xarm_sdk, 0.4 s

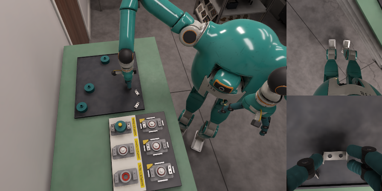R 274 -462 39, -1 -1 -100, -78 -62 2, 32, tips 0 -24 146, 12 25 146, -12 25 146. L 363 85 307, 0 0 -100, 0 -100 0, 126, tips 0 75 145, 12 -74 147, -12 -74 147. Base. Camera 779 -90 916, -47 -26 -85, -49 87 1
right.set_servo_cartesian([273.9, -462.0, 38.8, 179.0, 0.0, -51.5])
right.set_gripper_position(213)
right.move_thumb(0.0, -23.9, 145.8)
right.move_index(11.5, 24.5, 146.4)
right.move_middle(-11.5, 25.1, 146.4)
left.set_servo_cartesian([362.7, 84.8, 307.0, -179.9, -0.1, -0.1])
left.set_gripper_position(850)
left.move_thumb(0.0, 75.1, 145.4)
left.move_index(11.5, -74.0, 146.6)
left.move_middle(-11.5, -74.0, 146.6)
base.move(0.0, 0.0, 0.0)

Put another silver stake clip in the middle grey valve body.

right.set_servo_cartesian([273.5, -461.0, 62.2, 179.1, 0.0, -51.5])
right.set_gripper_position(111)
right.move_thumb(0.0, -21.3, 145.3)
right.move_index(11.5, 22.5, 145.9)
right.move_middle(-11.5, 22.9, 145.8)
left.set_servo_cartesian([362.6, 84.9, 307.0, -179.9, -0.1, -0.1])
